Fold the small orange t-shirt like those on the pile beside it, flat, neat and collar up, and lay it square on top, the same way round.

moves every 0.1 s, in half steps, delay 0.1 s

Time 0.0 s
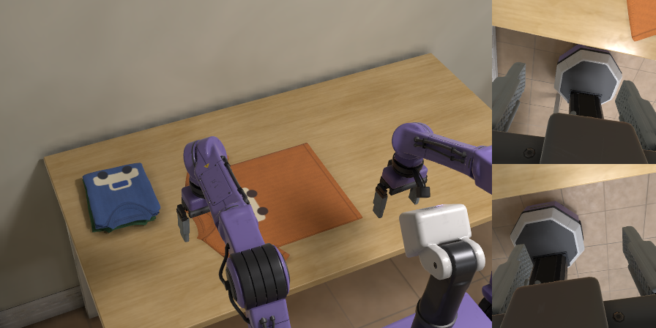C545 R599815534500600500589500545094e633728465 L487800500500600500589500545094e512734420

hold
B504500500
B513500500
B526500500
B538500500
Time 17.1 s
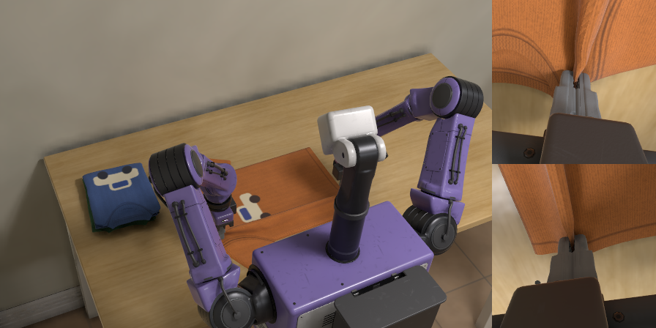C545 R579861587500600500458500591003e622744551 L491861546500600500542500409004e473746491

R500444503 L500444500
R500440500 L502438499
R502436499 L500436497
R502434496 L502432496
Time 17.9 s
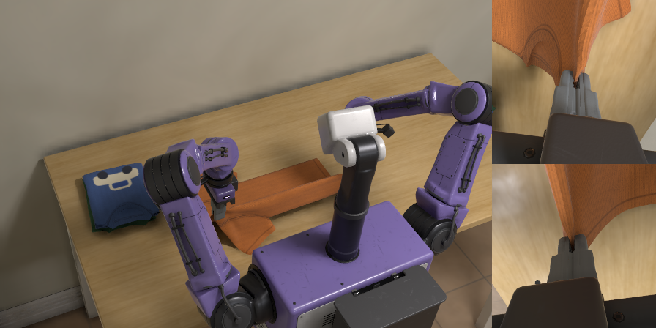C545 R580838586500600500458500591003e630738539 L492838544500600500543500410004e473737478

R507440485e619582526 L510438483
R510444490e605590531 L510444486
R512440489e582584523 L510440483
R512430482e566576517 L511430477e489490454
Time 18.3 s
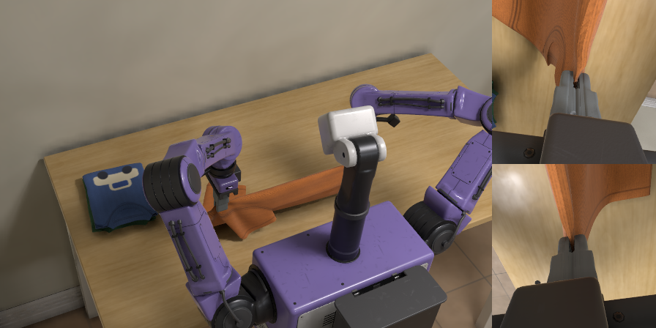C545 R581828583500600500457500590003e648748540 L494827542499600500543500410004e473734471

R511424475e551566510 L514424471e474498453
R513422474e539552507 L514422468e459506456
R515426472e527538503 L515424470499498498500e456512462
R516428474e520528501 L515428470e457514467
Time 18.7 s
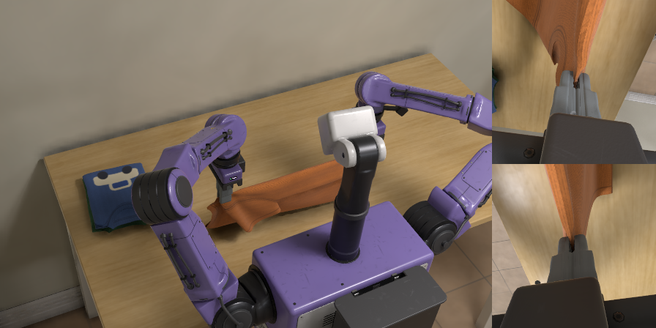C545 R583814579500600500457500590003e658760542 L496814537500600500543501410004e470733462

R515430472500498500500e514522500 L515432470e459516473
R515432470e512518499 L516434467e461518476
R516436464e512516499 L518436463e463520479
R518440463499500498500e509514499 L518440460e467520482
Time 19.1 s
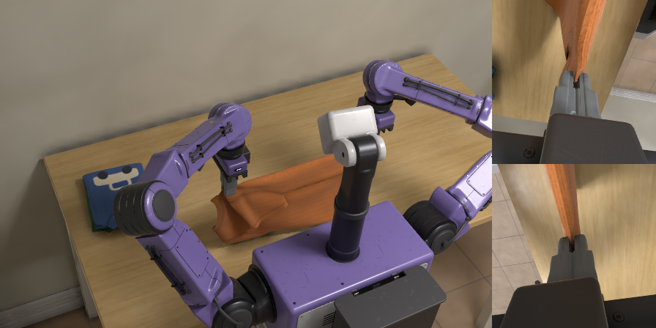C545 R586802574500600501456499590003e661764542 L499802531500600500544500410004e463735457

R519444462e509512499 L518444460498498501500e474516484
R519446462e506510498 L520448459e480512485
R521450461e506508498 L521452461e485510486
R519454462e506506498 L521454461e486508488
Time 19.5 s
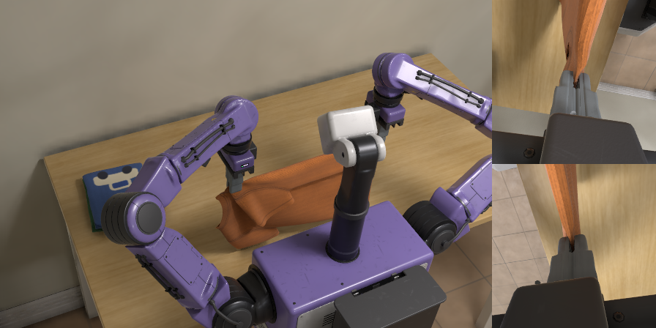C545 R589792568500600501456499590003e663767541 L502792524500600500544500410004e458738453

R519458462e505506497 L519458462e487508489
R516462464e503504498 L518462463e487508492
R515466465499498498500e503502498 L517468466e487510495
R514470468e502502499 L515470470e489510498
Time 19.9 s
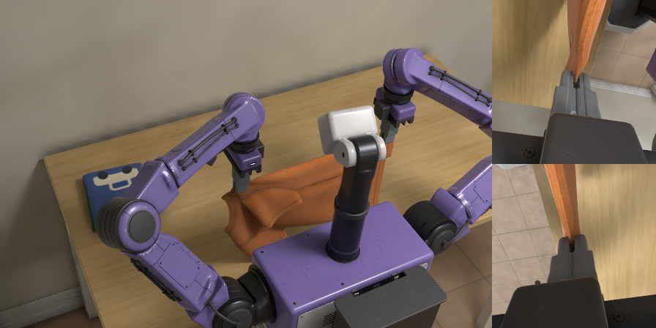C545 R593785561500600501456499590003e664768541 L505785517500600500545500410004e455740451

R514474471e502502499 L515474472e492508499
R513478476e502500499 L513478476e493504497
R508484484 L508486484e496502498
L503492490
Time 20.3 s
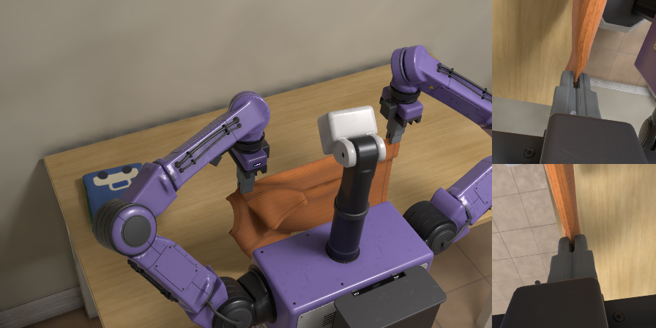C545 R595780556500600501455500589003e665769541 L508780513500600500545500410004e454741451

L500498497
hold
hold
hold
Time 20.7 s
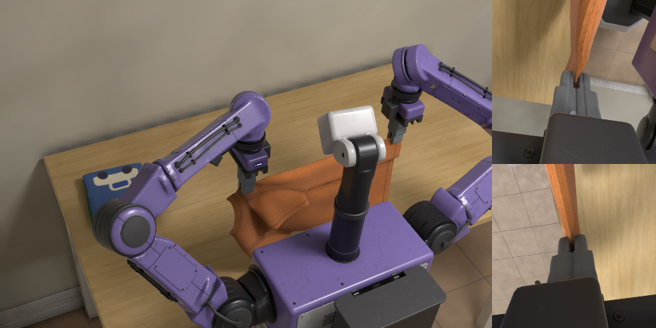C545 R595780556500600500455500589003e665768540 L508780512500600500545500410004e454741451

R500500500
hold
hold
hold
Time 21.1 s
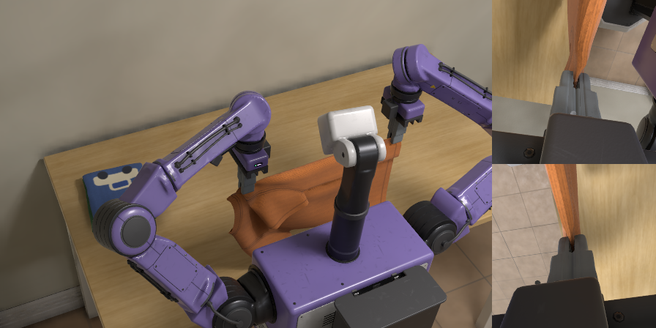C545 R595780556500600500455500589003e665768540 L508780512500600500545500410004e454741451

hold
hold
hold
hold
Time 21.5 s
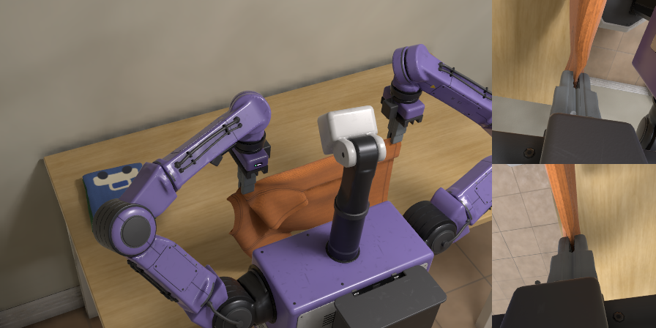C545 R595780556500600500455500589003e665768540 L508780512500600500544500410004e454741451

hold
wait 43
R497506507 L496506505
R493512515 L492512513e487512516
R488520521 L488518521e481518528
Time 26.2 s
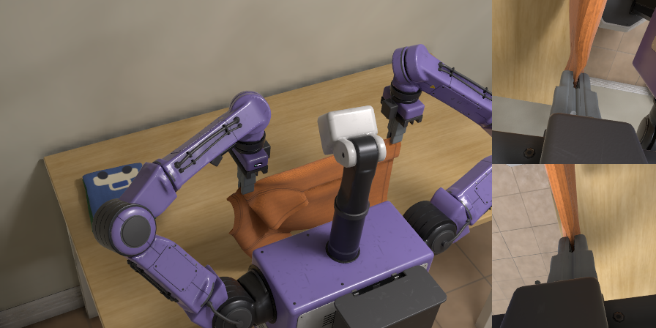C545 R595780556500600500455500589003e665769540 L508780512500600500544500410004e453741451

R486522525 L487522526e479520529
R485526528 L486526529
R486528529 L486528529
R485530530 L485530530
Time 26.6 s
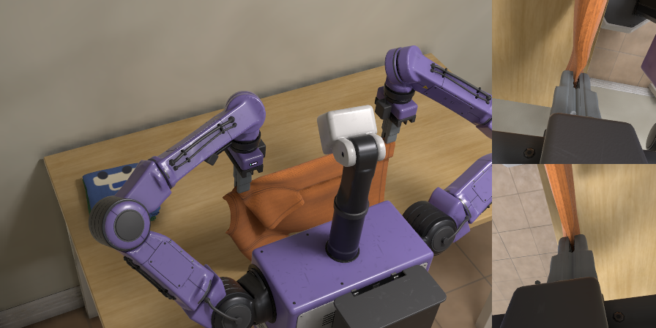C545 R593784561501600500455500589003e664770543 L505784517500600499545500410004e451744455

R484534533 L483534532
R481538536 L481538536
R481540538 L481542538
R482544540 L479544539
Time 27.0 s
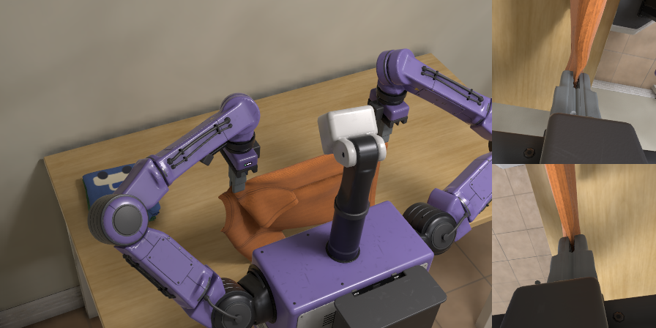C545 R590790566501600500455500589003e662773547 L503790523500600499545500410004e449746459

R480546541 L479546539
R480548541 L479548539
R479550542 L479550542
R477552543 L478552545
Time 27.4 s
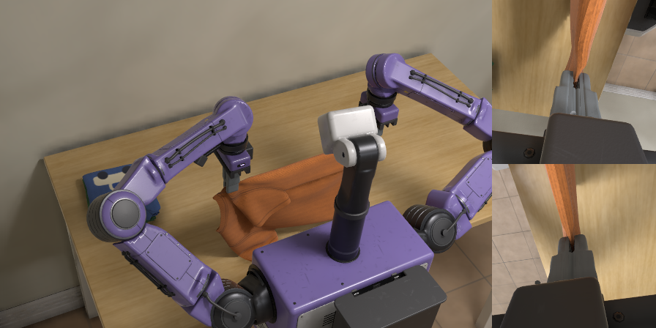C545 R586799574501600500455501589003e660775550 L499799530500600499545499410004e447750464

R478556545500500500500e485520523 L476556546
R476558546e483522524 L476558546
R478558548498500501500 L476560546499500498500
R475560547 L476560546
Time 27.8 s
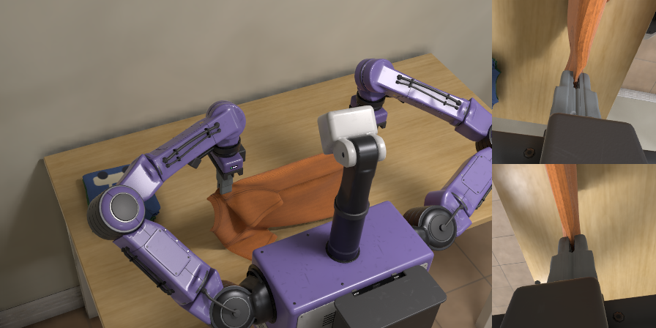C545 R582808582501600499455501589003e657778554 L495808538500600499544499410004e446754470

R476560549499500498500 L475560547499498498500
R475562547499500498500 L475560547499498498500
R476562549499500498500 L476560549499500498500
R476562549497500500500 L474562550497500500500
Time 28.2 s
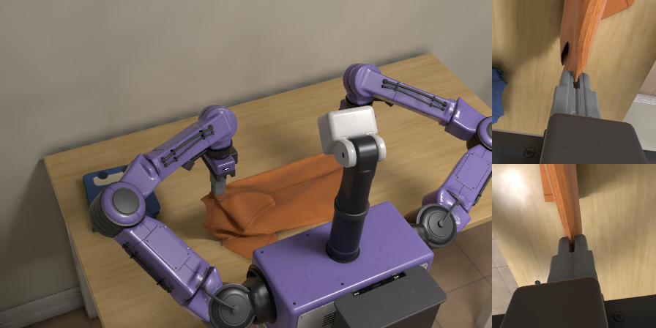C545 R578819590502600498455503589003e653780558 L491819546501600498545497411004e445759476

R476560549497500500500 L474562550497500500500
R474560550497500500500 L474560550496500498500e500540542
R474560550496500498500e462520529 L474560550e502542540
R474558550496500498500 L474558550496500498500e505542541
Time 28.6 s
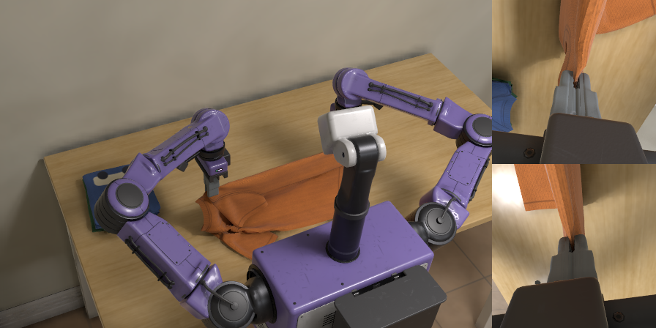C545 R574830599503600495455505589003e648782563 L487830555502600495545495411004e446764483

R476558549496500498500 L476558549496500498500
R478556548496500498500 L478556548495500496500
R476556546496500498500 L476556546495500496500
R476552546496500498500 L476554546
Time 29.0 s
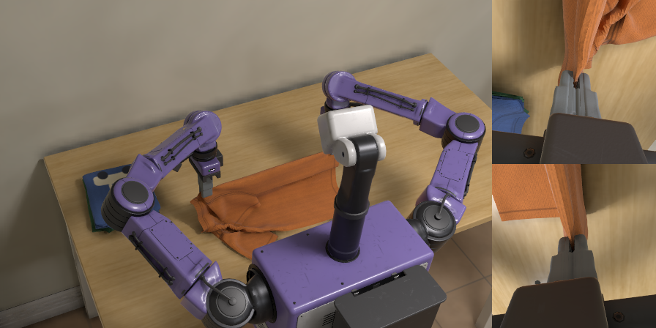C545 R570840607504600492455509589003e640786568 L482840563504600492544491411004e447771491

R475552545496500498500 L475552545496500498500
R477548543496500498500 L477550543496500498500
R480548541496500498500 L479546542496500498500
R482544540e452526515 L482544540e520542532
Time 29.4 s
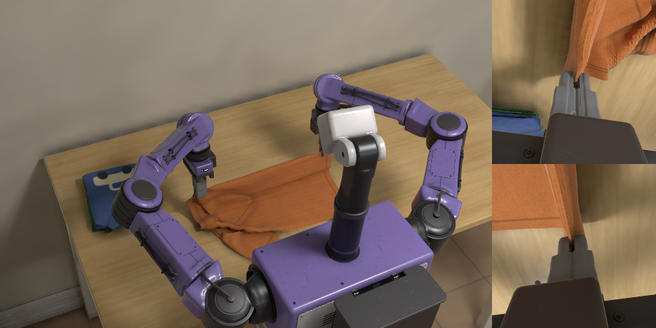C545 R565849615506599489455513588003e631789572 L478849571505599489544488411004e450778498

R481542538499500498500e453528514 L482542540499500498500
R481540536499502498500 L482540537496500498500
R482538533497502500500 L483538534
R484534533497500500500 L483534532
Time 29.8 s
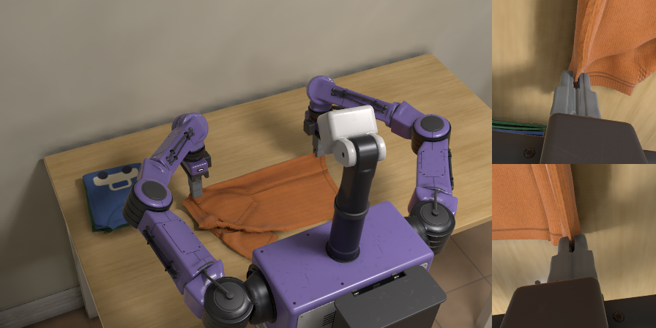C545 R562856622507599487456515588003e623793574 L475857578506599486544485411004e455785504

R486530532 L485532530499498498500
R485528528499500498500 L485528528
R487526526 L487526526499500498500
R487524524499500498500 L487522524
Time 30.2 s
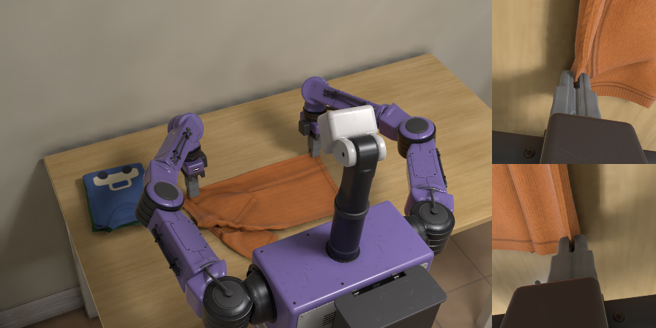C545 R560862627507599485456516588003e615796575 L472862583508599485544484412004e460791509

R491518521499500498500 L491518521497500500500
R492512513 L495512513
hold
hold
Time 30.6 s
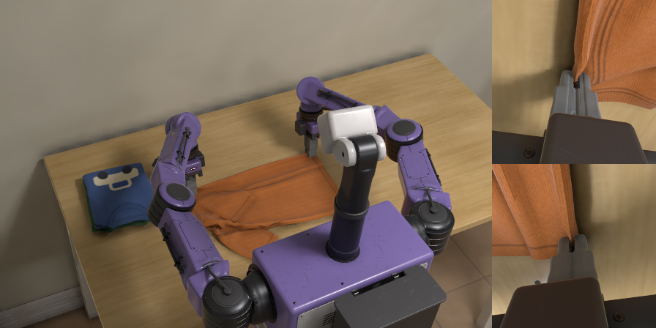C545 R558865630508598484456518588003e608799575 L471865587508598484544482412004e467796512

R500498500
hold
hold
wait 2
R500500500500500500514 L500500500500500500514
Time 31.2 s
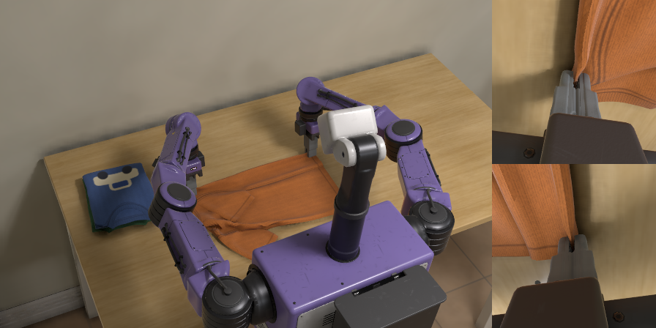C545 R558865630508598485456517588003e607799575 L471865587508598484544482412004e467796513

R498500501500500500513 L498500501500500500512
hold
R498498501500500500508 L498498501500500500508
R500498503 L498498501
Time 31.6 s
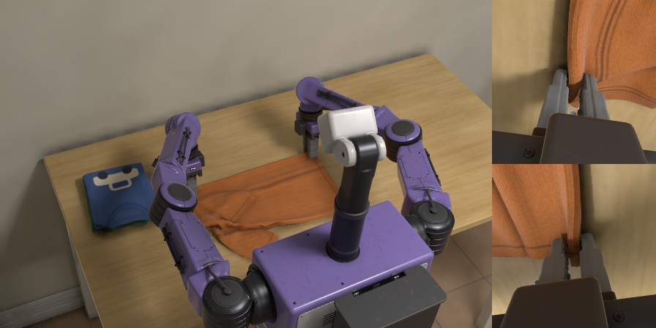C545 R558865630508598485456517588016e607799575 L470865587508598484544482412016e467796513

R500496503500500500503 L500496503500500500504
R498486504501500502500 L498486504503500500500
R496472505504500502504 L497472507504500502504
R496452505 L496452505505500504500
